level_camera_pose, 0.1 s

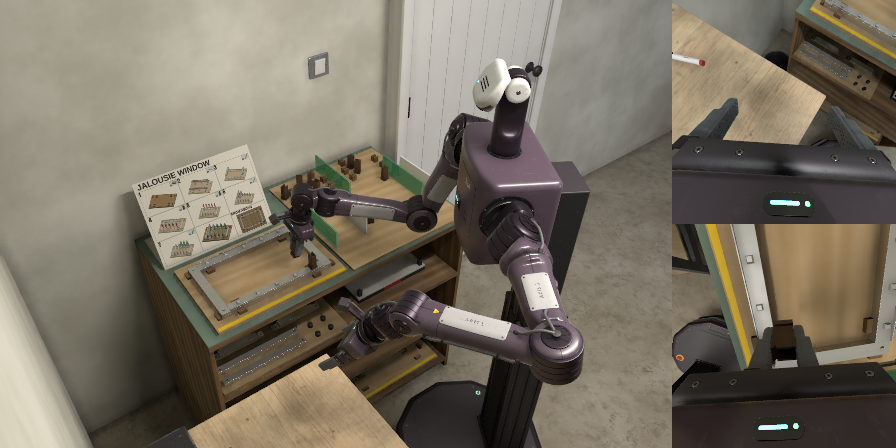R -154 1310 1494, -15 99 1, -52 -9 85, 23. L -22 1160 968, -57 77 29, 45 0 89, 110. Base. Camera 1425, -1 63 78, 100 2 0
R462827623485599501448491585023 L494790492443577529545500589110 B500500500

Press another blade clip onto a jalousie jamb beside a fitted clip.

R460828615497600500444499583000
